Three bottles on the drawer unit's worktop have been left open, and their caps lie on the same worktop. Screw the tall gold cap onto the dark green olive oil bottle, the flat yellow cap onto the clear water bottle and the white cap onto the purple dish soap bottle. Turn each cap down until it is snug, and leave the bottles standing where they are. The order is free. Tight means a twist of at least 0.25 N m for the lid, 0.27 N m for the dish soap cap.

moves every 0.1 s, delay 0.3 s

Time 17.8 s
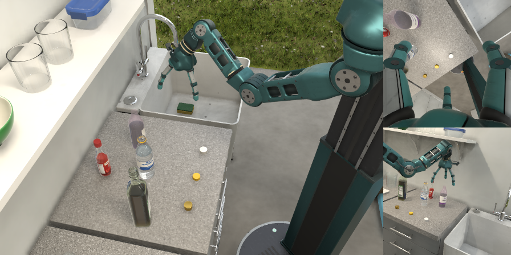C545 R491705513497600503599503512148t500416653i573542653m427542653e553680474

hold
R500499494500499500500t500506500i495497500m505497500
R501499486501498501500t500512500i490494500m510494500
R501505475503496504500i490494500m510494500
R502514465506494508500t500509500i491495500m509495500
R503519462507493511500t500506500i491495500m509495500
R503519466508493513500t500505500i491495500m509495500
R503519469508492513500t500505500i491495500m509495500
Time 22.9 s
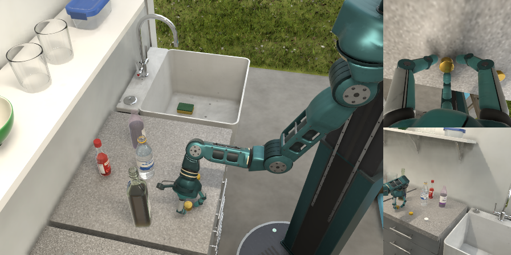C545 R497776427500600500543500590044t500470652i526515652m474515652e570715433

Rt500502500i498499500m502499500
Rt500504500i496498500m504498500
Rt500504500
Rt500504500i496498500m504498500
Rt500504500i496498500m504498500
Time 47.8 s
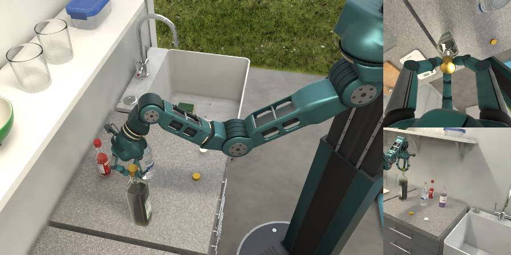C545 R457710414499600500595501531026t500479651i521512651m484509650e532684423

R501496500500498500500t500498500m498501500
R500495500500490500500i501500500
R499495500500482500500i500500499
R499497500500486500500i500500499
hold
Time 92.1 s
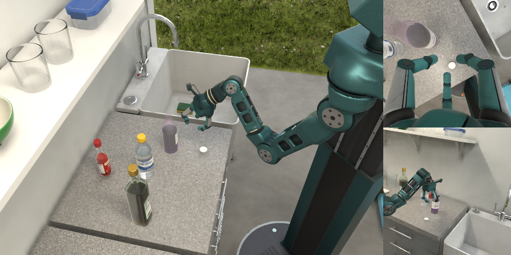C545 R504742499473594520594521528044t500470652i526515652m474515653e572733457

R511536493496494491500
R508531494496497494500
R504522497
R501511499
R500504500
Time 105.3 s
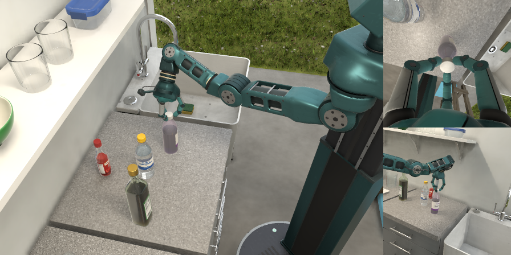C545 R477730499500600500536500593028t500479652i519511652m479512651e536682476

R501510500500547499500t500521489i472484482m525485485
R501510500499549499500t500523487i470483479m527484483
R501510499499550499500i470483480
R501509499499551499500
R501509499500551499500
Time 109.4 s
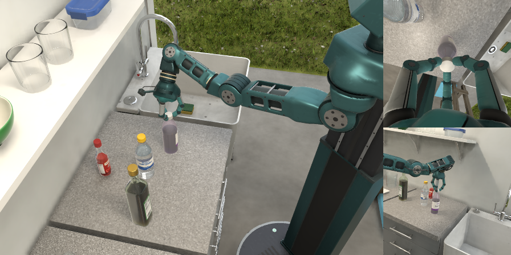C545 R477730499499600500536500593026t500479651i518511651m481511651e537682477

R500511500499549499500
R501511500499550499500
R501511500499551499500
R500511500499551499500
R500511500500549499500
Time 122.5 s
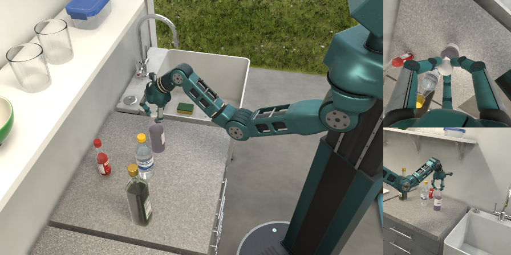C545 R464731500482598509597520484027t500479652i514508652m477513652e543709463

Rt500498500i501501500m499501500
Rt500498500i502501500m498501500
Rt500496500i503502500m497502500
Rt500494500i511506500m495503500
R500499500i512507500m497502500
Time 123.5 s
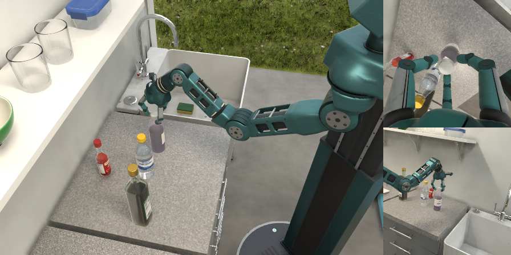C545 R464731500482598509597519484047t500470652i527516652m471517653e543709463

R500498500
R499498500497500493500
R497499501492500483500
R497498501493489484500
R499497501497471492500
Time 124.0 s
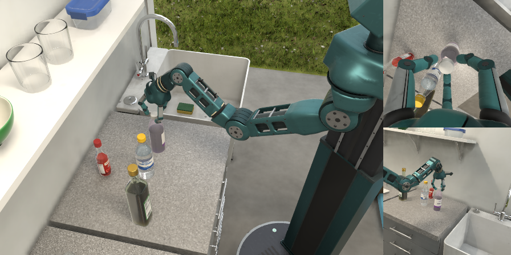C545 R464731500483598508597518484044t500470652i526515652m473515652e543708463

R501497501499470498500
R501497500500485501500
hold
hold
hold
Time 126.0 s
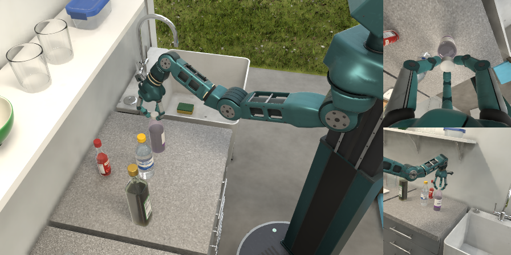C545 R464730500500600500599500516031t500477653i521512652m479512653e535691469

Rt500521490i477487486m525486485
R500502500
R500504500
R501509500t500518491
R501515500t500520490i475486485m526485484
R501520500t500523488i473484482m529483481
R501524500t500525486i470483479m531482479
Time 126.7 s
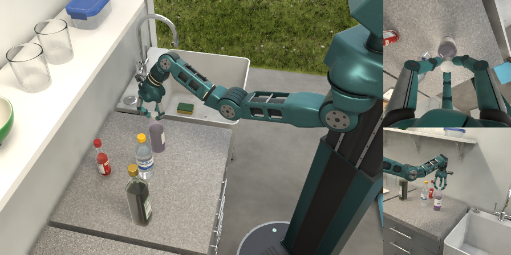C545 R464730500500600500599500516026t500479652i519511652m481511652e535691469

R501524500
R501524500
hold
hold
R501523500499505497500
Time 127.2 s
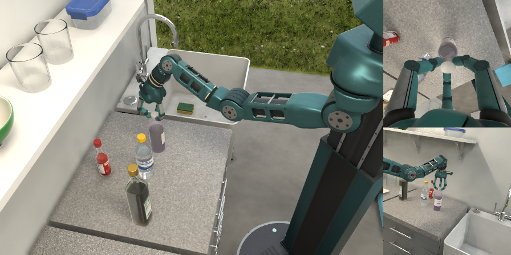C545 R464731500497600501599502516025t500480651i519511651m482511651e536692469

R501523500499509497500
R501523500498510497500
R502523500498511497500
R502523499499510497500
R501522499499508497500
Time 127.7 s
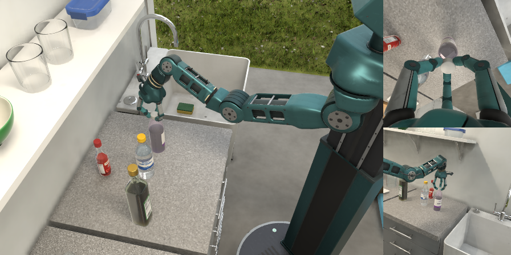C545 R463731500497600501600502508025t500481651i519511650m481511651e536693468

hold
hold
R501522499499505497500
R501522499499509497500
R501522499498510497500
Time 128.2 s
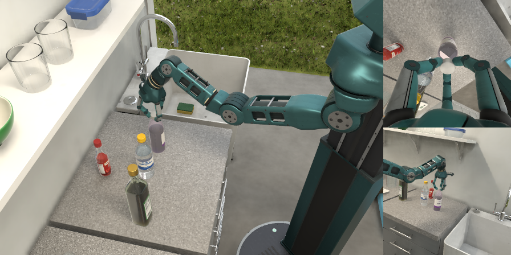C545 R464732500498600501600502496025t500481651i518511650m481511651e536694467

R501521499498509497500
R501521499499508497500
R501521499499507498500
hold
hold
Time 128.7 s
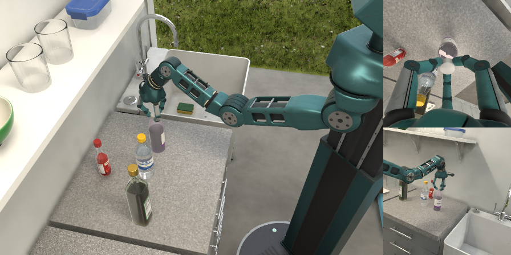C545 R464732500498600501599502483025t500481651i518511650m481511651e536695466

R501511499t500518491i477487487m524486486
R501503499t500506498i492495497m509495497
R499502500t500499500i500500501m500500501
R500501499i501500500m499500500
R501501499500501499500t500499499m499501499
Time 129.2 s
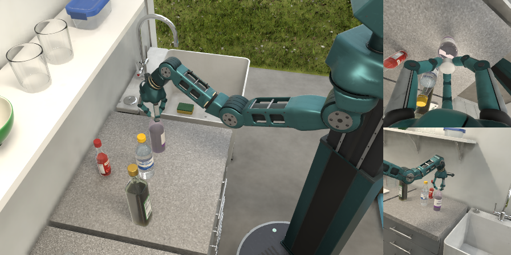C545 R464731500499600500598501479026t500480651i519511650m481511651e536696465

R501501499500501500500t500498499i501501499m499501499
R500501499503499506500t500494500i505503500m495503500
R501501499506497511500t500491501i507504501m494503501
R502501499507497514500i508504501
R502500499507497514500t500496501i504502501
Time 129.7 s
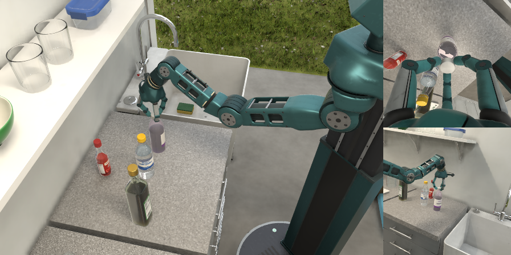C545 R464731500499600501598501478032t500477651i521512651m479512651e535696465

R502500499504498508500i501501501
Rt500499501
hold
R499501500500500500500
hold
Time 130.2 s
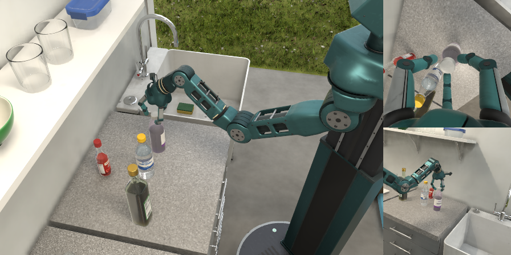C545 R464731499478597510596523484046t500469652i528516652m473515652e544710462

Rt500503500i498499500m501499500
Rt500505500i496498500m503498500
Rt500505500
Rt500505500i496498500m503498500
Rt500505500i496498500m503498500
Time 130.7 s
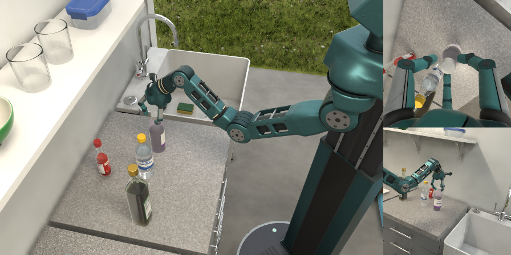C545 R464731499478597510596523484045t500469653i527516652m474515652e544710462

Rt500505500i496498500m503498500
Rt500505500i496498500m503498500
Rt500505500i499499500m503498500
Rt500503500i501500500m504498501
Rt500503498i495497498m503498499
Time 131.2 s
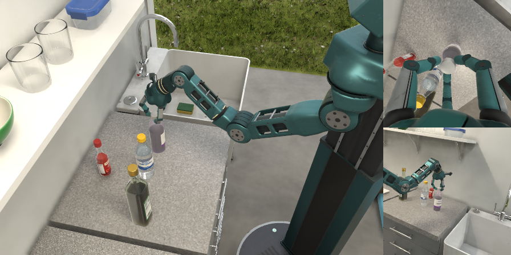C545 R464731500479597510596523484032t500477653i522513653m478513652e544710462

Rt500507496i490494495m508496496
Rt500508496i488493495m509495495
hold
Ri490494496
hold
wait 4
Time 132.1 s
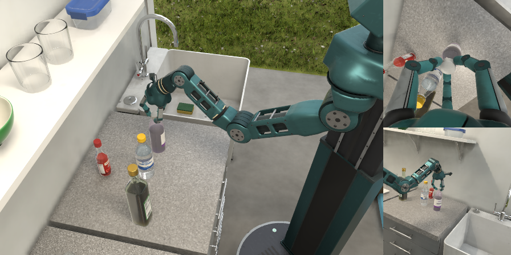C545 R464731499479597510596523484028t500480652i521512652m480512652e544710462

hold
R500499500
R500494500
R497489500
R486486503500500499500m510495495
R475487506t500508497i488493495m511494495
R468490509500500499500t500509496i486493494m513493494
R466495509499500499500i486492494m513493494
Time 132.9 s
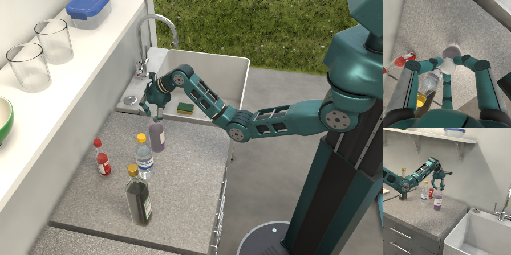C545 R463730500479597510596523484028t500480652i521512652m480512652e543709462

R469499508m513493494
R475503506m514493493
R486506503m514493493
R494508501
R499507500
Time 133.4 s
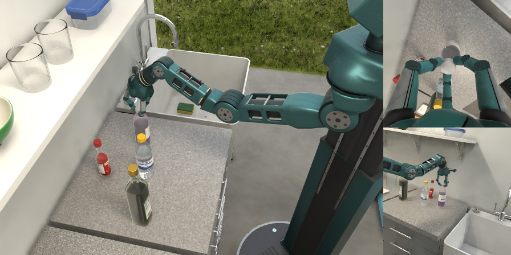C545 R447727504482598508597519484027t500481652i520512652m480512652e532688466

R500504500
R500502500i486493493m514493493
R500501500i486493493m514493493
Ri486493493m514494493
R501500500i486493493m514494493
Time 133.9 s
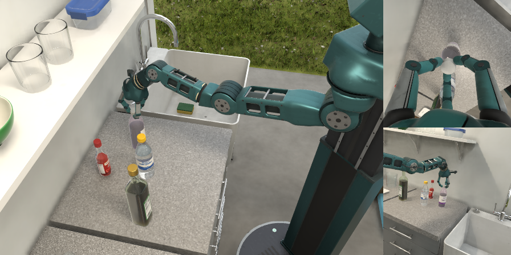C545 R443731504481598509597520484027t500481652i520512652m480512652e530682466

Ri486493494m514494494
Ri486493494m514494494
R500501500t500506497i489495495m511495495
Rt500502499i496498498m504498498
R501501500500500499500t500499500i501500500m499500500
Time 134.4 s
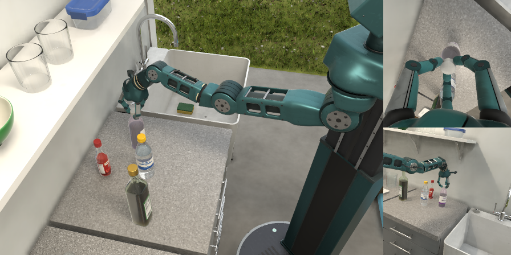C545 R443731505481598509597520484027t500481652i520512652m480512652e530681466

Rt500499500i501501500m499501500
Rt500498500i501501500m498501500
Rt500498500i502501500m498501500
Rt500493500i505503500m495503500
Rt500485500i510506500m490506500
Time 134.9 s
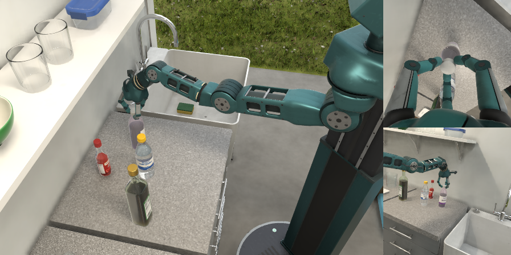C545 R443731505482598509597520484031t500479652i521512652m479512652e529680466

Rt500481500i513508500m486508500
Rt500485500i512507500m488507500
hold
hold
hold
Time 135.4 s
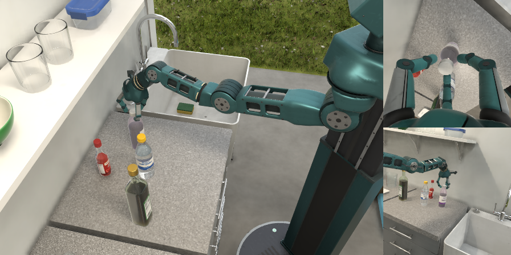C545 R443732505482598509597519484054t500465652i530517652m470518652e529680466

R500498500
hold
R500498500
R500497499
R500488499500499500500
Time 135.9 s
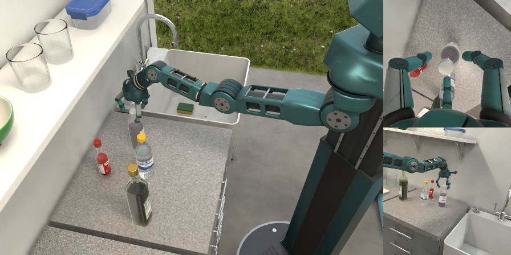C545 R443731505482598509597519484071t500457652i538522652m462522652e529680466

R501478499501497501500
R504469499504493503500
R508467497506489505500
R511470495507487507500
R514477493508487508500
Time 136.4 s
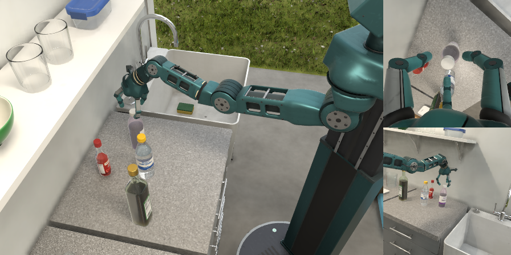C545 R443724504480598510597521487071t500457652i538522652m462522652e530681466

R518483490508488507500
R521486489507489505500
R521490490505493503500
R518494491502496500500
R511498494
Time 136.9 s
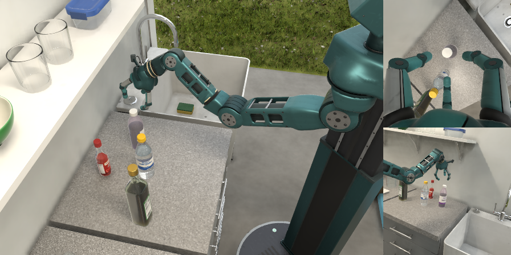C545 R451711501464592517593534513071t500457652i538522652m462522652e536696466

hold
hold
R499500500500500500500
hold
hold
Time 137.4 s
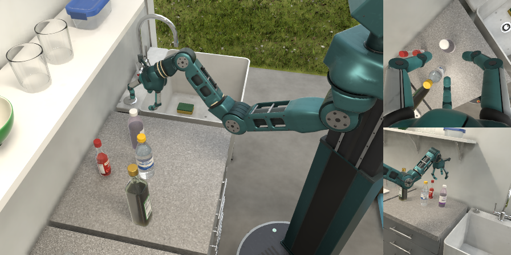C545 R457708498462591518592534519071t500457652i538522652m462522652e540703465

hold
hold
hold
hold
hold
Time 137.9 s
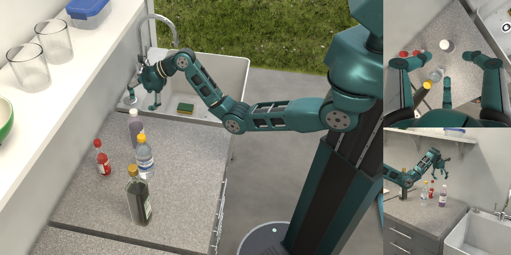C545 R457708498462591518592534519071t500457652i538522652m462522652e540703465

hold
hold
hold
hold
hold
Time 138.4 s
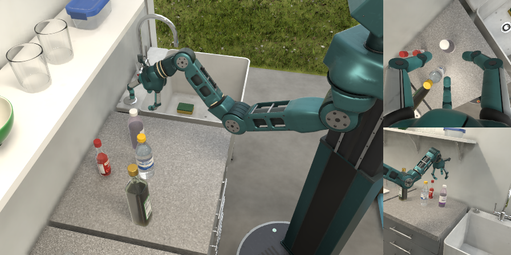C545 R457708498462591518592534519071t500457652i538522652m462522652e540703465

done
